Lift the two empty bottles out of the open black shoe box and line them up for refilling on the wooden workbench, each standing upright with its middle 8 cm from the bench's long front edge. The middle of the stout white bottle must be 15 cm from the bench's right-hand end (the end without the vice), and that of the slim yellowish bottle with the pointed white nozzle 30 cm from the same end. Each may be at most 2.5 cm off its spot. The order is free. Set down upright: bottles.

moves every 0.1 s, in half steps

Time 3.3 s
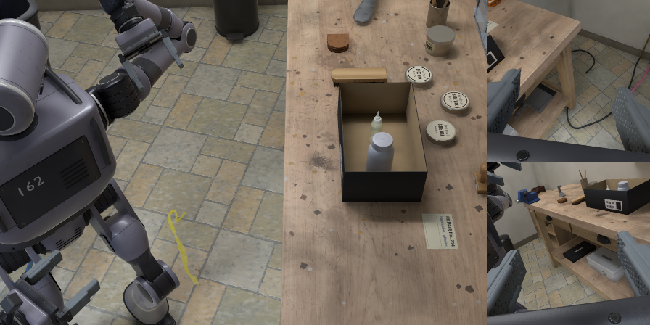C549 R402744407560507580580506440094e324790389 L435728524549549428413524457094e433757601

hold
L512496503500498500500
L533490507500496500500
L555488509498492502500
L577492508498486504500
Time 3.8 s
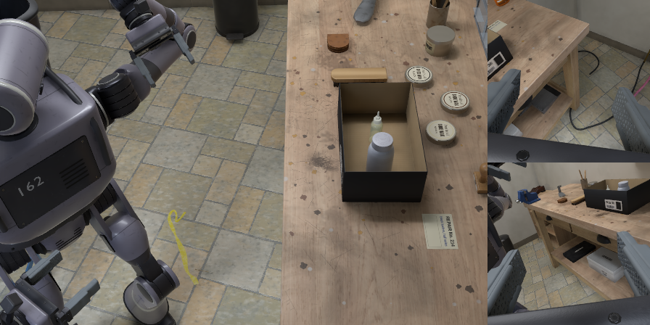C549 R402744407560507580580506440094e324790389 L444726526551550430415522453094e433758601

L593504501496482502500
L602516494496480502500
L605526487496478504500
L603532484496478504500
L599540482496476504500
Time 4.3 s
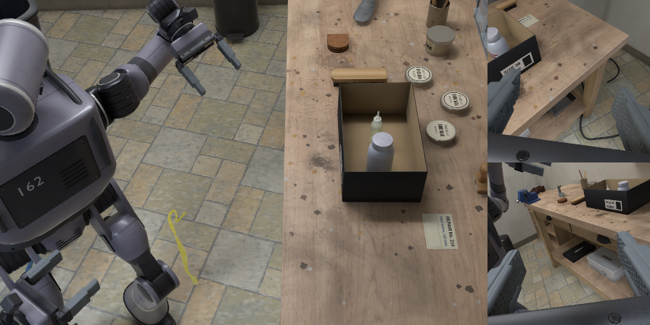C549 R402744407560507580580506440094e324790389 L472733523561551439424517437094e429759602

L596546478496474504500e504486502
L592552475496472504500e518484496
L588560475494468505500
L590556479495468507500
L597542484495470507500
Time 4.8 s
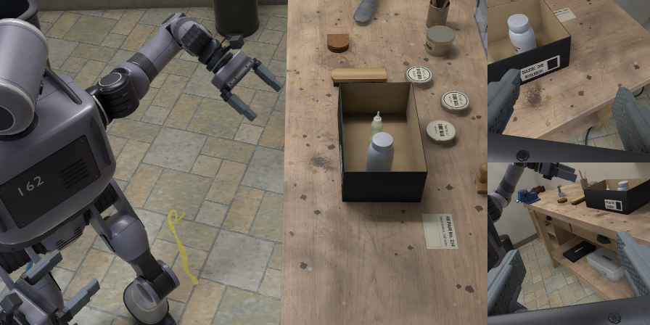C549 R402744407560507580580506440094e324790389 L495746518572552454441511420094e434753601

L603534486495470507500
L605532485494470505500
L601532488496472504500
L603532488497474506500
L605532487495474507500
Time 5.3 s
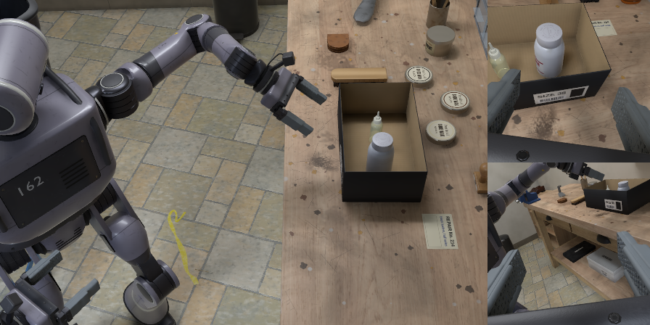C549 R402744407560507580580506440094e324790389 L527756515579556474466504406094e450748590

L603532486494474505500
L595530486496478502500
L587528487496482502500
L571524491498484502500
L552516493498488502500
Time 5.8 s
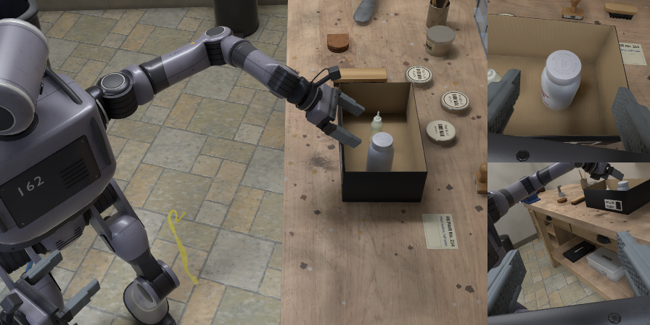C549 R403744407560507580580506440094e324790389 L550764512580558488484501401094e463748576

L531508493
hold
L502500500
hold
hold
L508506499
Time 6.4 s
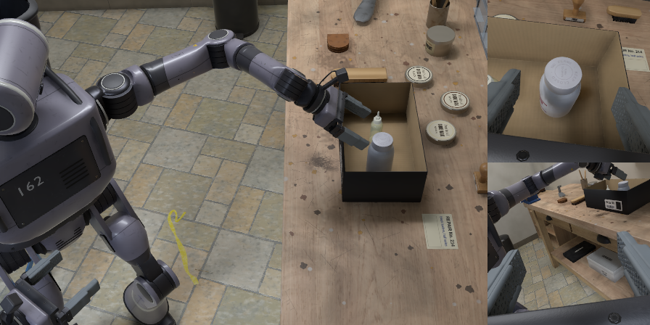C549 R402744407560507580580506440094e324790389 L553764512580558488485500401094e465748573

L520518500
L532530501
L542538500500498500500
L542538498
L534534497500500500482
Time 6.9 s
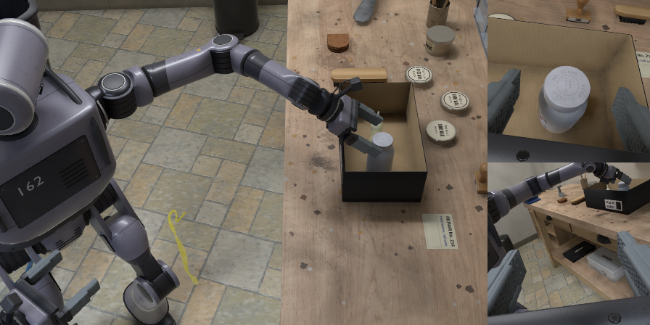C549 R403744407560507580580506440094e324790389 L562772511580559489486500401094e468750568

L522522498
L514514499
L508508499
hold
hold
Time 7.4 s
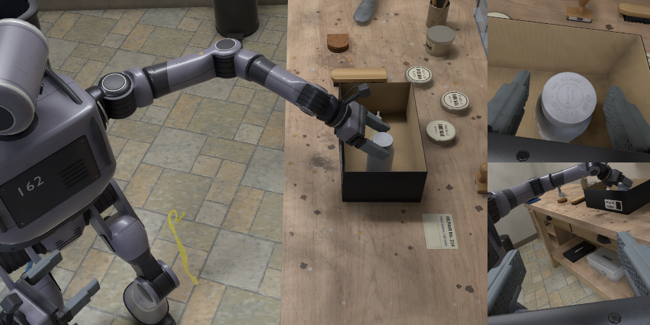C549 R402744407560507580580506440094e324790389 L566776511580558489486500401076e469751566

L500500500500500500460
L502500500500500500460
L502500500500500500460
L500500498500500500490
L500500500500500500490
L500500500500500500490
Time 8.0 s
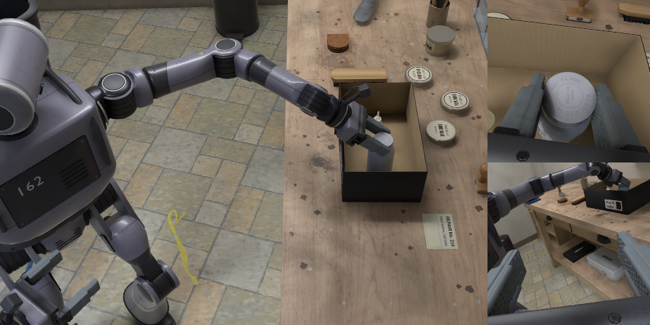C549 R402744407560507580580506440094e324790389 L566776511580558489486500401049e469751566

hold
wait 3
L498480500
L494456499
Re502500500 L489432493e502480496
L484416485
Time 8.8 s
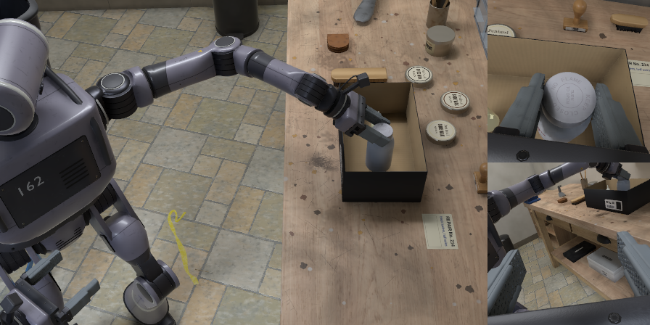C549 R402745407560507580580506440094e324790389 L564765510580558489486500401049e469748565

L475410474500502500500
L468410461500504500500
L460420446500506500500
L455436432500508500500
L454456418500510500500
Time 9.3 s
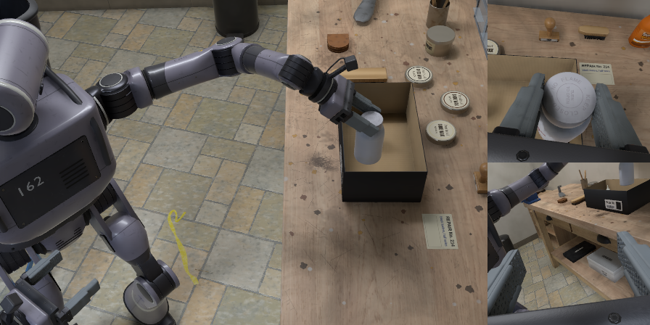C549 R402744407560507580580506440094e324791389 L554743496579559484480500402049e472743558

L450474406500512500500
L448490405500514500500
L446500405500514500500
L446512405500514500500e506492461
L447522409500514500500
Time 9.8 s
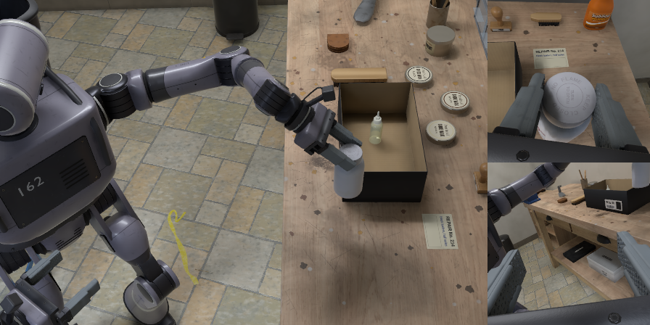C549 R402745407560507580580506440094e324791389 L539743469577558474468500405049e475741546

L445530413498514500500
L445542415500514500500
L448552419500512500500
L450558427500510500500
L460564440500508502500
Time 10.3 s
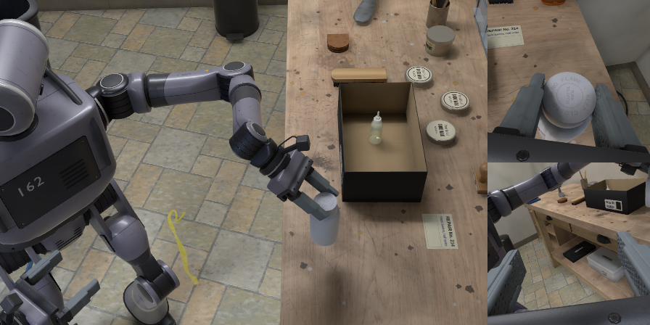C549 R402744407560507580580506440094e324791389 L525756447574558466458500409049e476744535

L469566453
L481558472500502500500
L489548487
L496526496
hold
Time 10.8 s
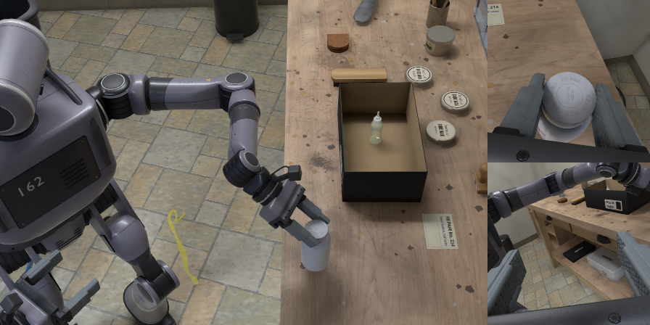C549 R402744407560507580580506440094e324791389 L521768441573559465456500410049e476749531

hold
hold
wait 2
L502518504
L505536506
L504538504e501506506
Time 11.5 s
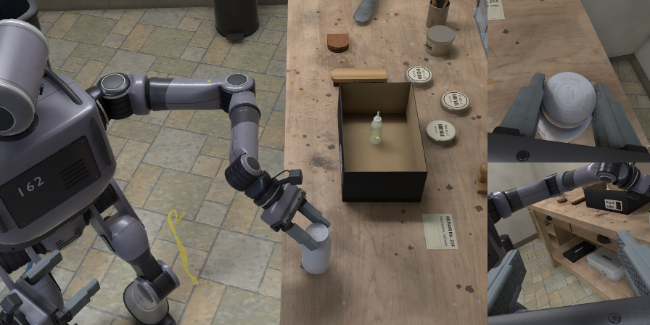C549 R403745407560507580580506440094e324791389 L522773442573559465456500410049e476751532

L502528502498500500509
L500518500
L500512500
L500506500
hold
hold
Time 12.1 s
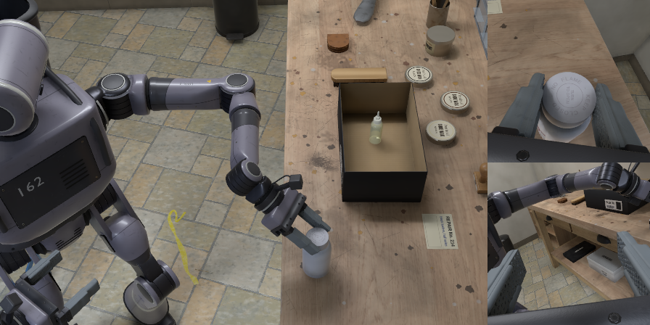C549 R402744407560507580580506440094e325791389 L522777442573558464456500410049e476752533

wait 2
L500502502502500502515
L500500502502500502531
L500500500500500500500
hold
L500498500
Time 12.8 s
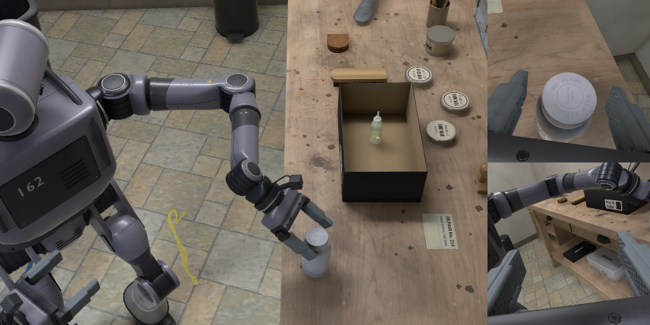C549 R402744407560507580580506440094e325791389 L522777442573558465456500410080e476752533

hold
hold
hold
L494480503
L487460509
L488442525
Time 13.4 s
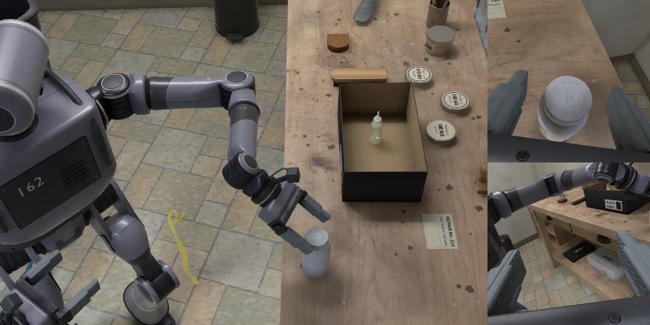C549 R402744407560507580580506440094e325791389 L520771444573558465456500410080e476750533

L498438542
L517454567500496504500
L535476587503492508500
L544488598503490512500
L546496598503488512497
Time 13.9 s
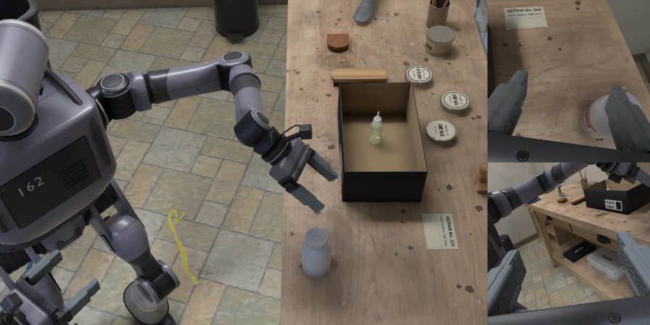C549 R402744407560507580580506440094e325791389 L526762463571563469461499408080e475747548

L546500598503486512500
L546504598505486514500e485492550
L546504596505486514496
L544504598503484514492
L544508598504484516500
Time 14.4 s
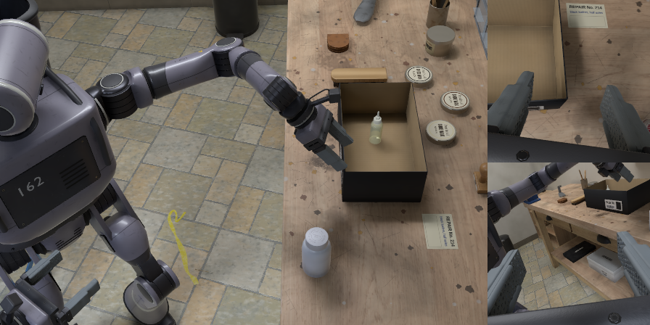C549 R402744407560507580580506440094e324791389 L540763493565574482475498403069e471746561

L544510600506484516496
L542510598505486514500
L542510598503486514500
L542514598503486514500
L540516597503486512500
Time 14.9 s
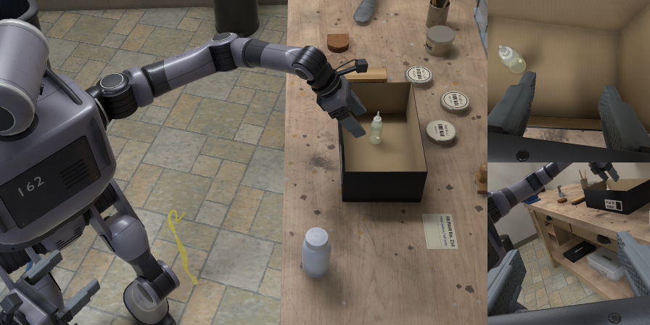C549 R402744407560507580580506440094e324791389 L551766521556583493489499401065e469746567

L537516589503488510500
L532516579503490508500
L524514562503494506500
L517510545502496504500
L508504521
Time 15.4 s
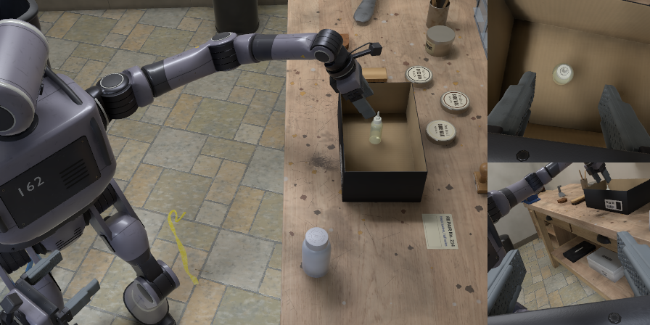C549 R402744407560507580580506440094e324791389 L558770539550586498496500400065e468746567

L503502506
hold
L500500500
L502504500
L508522499
L516546500
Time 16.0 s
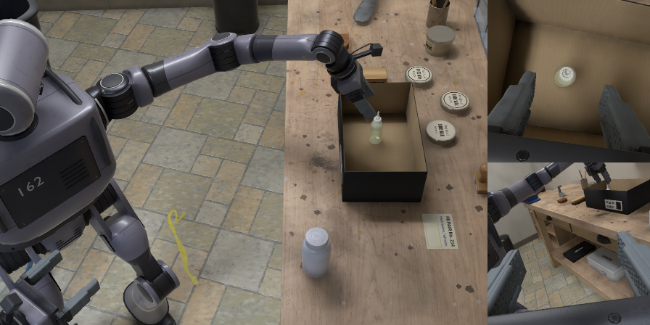C549 R402744407560507580580506440094e324791389 L559772539551586498496500400065e468747567

L524568502500500502500
L530578499
L528570497
L520554500500500500493
L514538501
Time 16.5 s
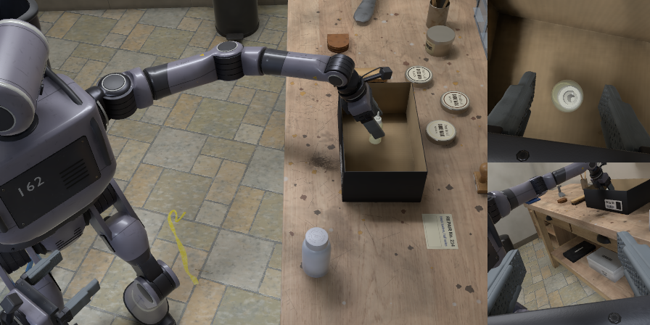C549 R402744407560507580580506440094e324791389 L566790539550587498496500400065e471751562

L510522501e503498494
L504510500
hold
hold
L500500500500500498460
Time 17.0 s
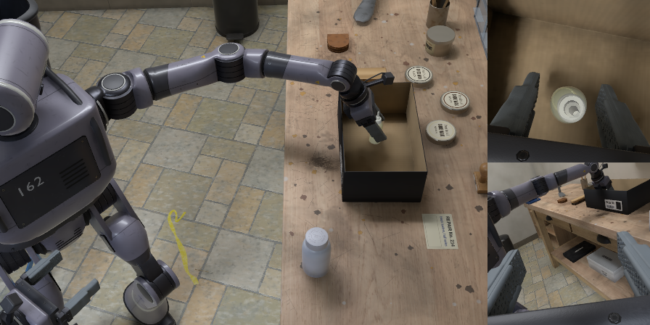C549 R402744407560507580580506440094e324791389 L567793539550587498496500400058e471750561

L500502500500500500460
L500502500500500500471
hold
hold
hold
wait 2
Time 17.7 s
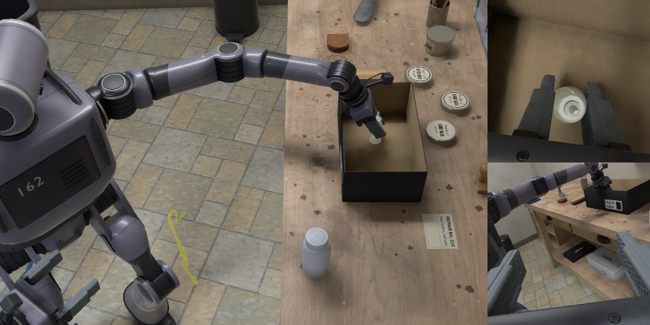C549 R402744407560507580580506440094e324791389 L567793539550586498496500400030e471750561

L498482500
L496458498
L489434493
L482420486
L475414474
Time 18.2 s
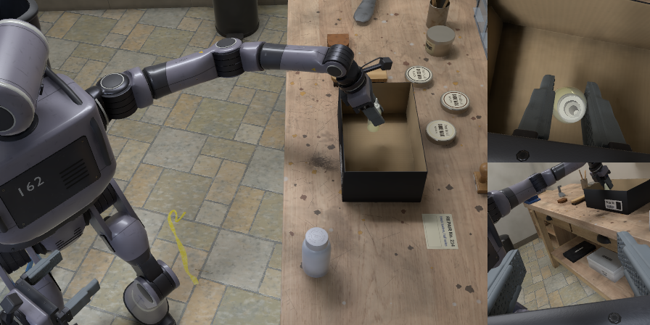C549 R402744407560507580580506440094e324791389 L564778537550586498496500400030e471747562

L468414463
L459424448500504500500
L453442434500506500500
L450462423500506502500
L445478415500508502500
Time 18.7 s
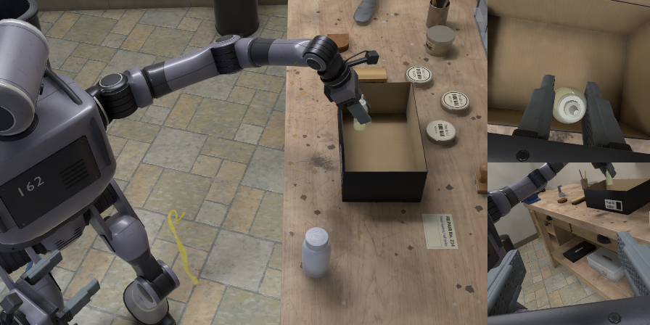C549 R402744407560507580580506440094e324791389 L551761519550586496491500400030e471743561

L443492415500508500500
L443500413500508500500
L443502413500508502500
L441504413500508502500
L439512416500508500500e509494471
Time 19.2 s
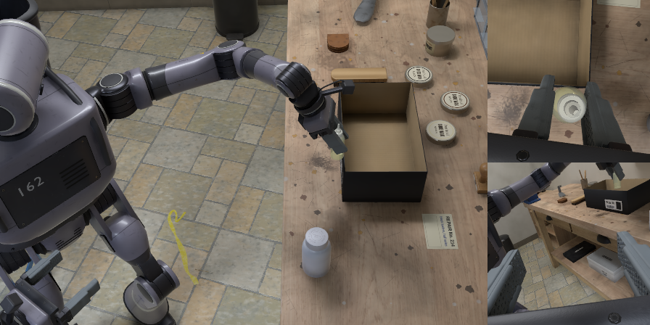C549 R402744407560507580580506440094e324791389 L536761495550586492484501401030e473743555

L442522419498506500500e507494473
L449542429498506502500e506510479
L458564444500506502500e505518485
L474578464500506500500
L488576483
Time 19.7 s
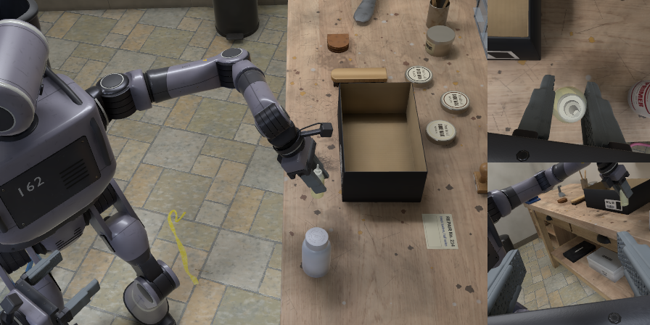C549 R402745407560507580580506440094e324791389 L525777479550586490479501402030e474746550

L496566496
L498550500
L498526500
hold
L500500502
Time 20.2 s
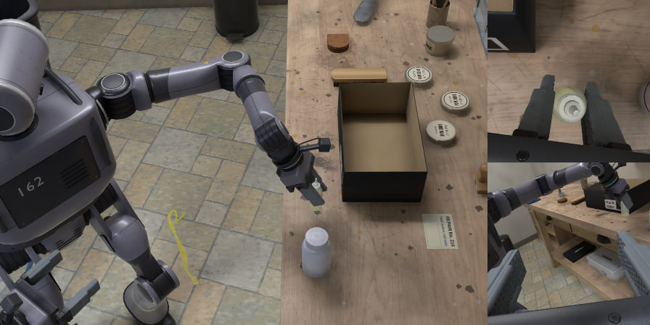C549 R402744407560507580580506440094e324791389 L524786479549586490479500402030e474749552

hold
hold
hold
L500518502
L502536502
L502536502
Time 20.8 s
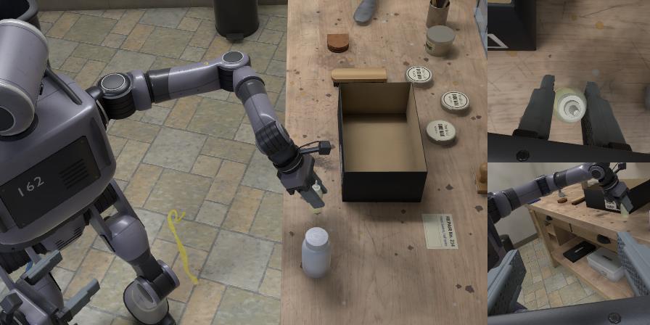C549 R402744407560507580580506440094e324791389 L524790479549586490479500402030e474751552

L500526502500500500509
L498518500
L500512500
L500506500
hold
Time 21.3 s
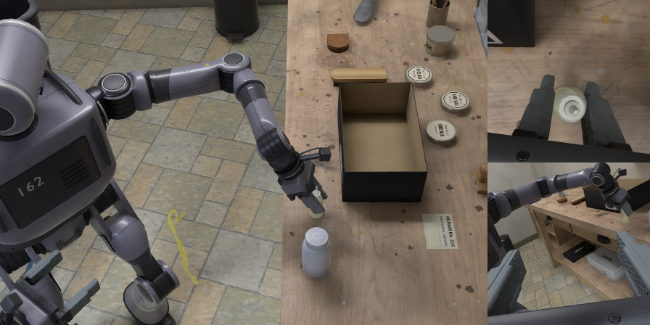C549 R402744407560507580580506440094e324791389 L525794480549586490479500402030e474752553

hold
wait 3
L500500500500500502515
L500498500500500502508
hold
hold
